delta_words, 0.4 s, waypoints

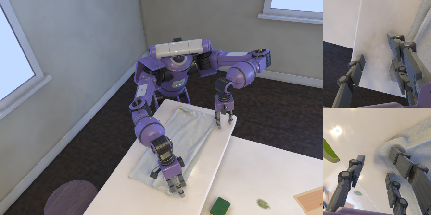R -26 1079 655, 25 93 -26, -28 33 90, 50. L 242 1086 1068, 5 100 -4, -100 5 -2, 51. Camera 1111, -7 66 75, 100 10 0

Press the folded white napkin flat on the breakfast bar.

R down 1 near 1 tipaway 0 L right 4 down 1 away 8 tipaway 0 close 1
